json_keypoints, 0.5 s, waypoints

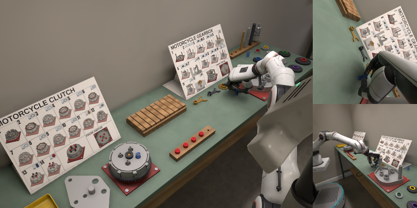R 785 -359 862, 24 -25 -94, 73 68 1, 2, tips 25 48 154, 26 81 156, 9 62 98, -14 57 89, -30 57 80. Base. Camera -196 434 1727, 74 -25 -63, -33 -95 -1
{"arm": {"points": [756.6, -329.5, 974.9, 776.9, -366.5, 862.0, 793.1, -351.6, 862.2], "thumb": [24.9, 48.3, 153.9], "index": [25.7, 81.2, 156.2], "middle": [9.2, 61.9, 98.5], "ring": [-13.9, 57.0, 88.5], "little": [-30.0, 56.9, 79.6]}, "base": [0.0, 0.0, 0.000]}

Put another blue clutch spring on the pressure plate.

{"arm": {"points": [719.9, -242.2, 1018.0, 741.0, -278.7, 905.2, 755.7, -265.2, 905.3], "thumb": [25.5, 54.5, 151.7], "index": [26.8, 74.3, 153.8], "middle": [9.3, 61.9, 90.4], "ring": [-13.7, 58.6, 80.7], "little": [-30.0, 58.9, 73.3]}, "base": [0.1, 0.0, 0.000]}
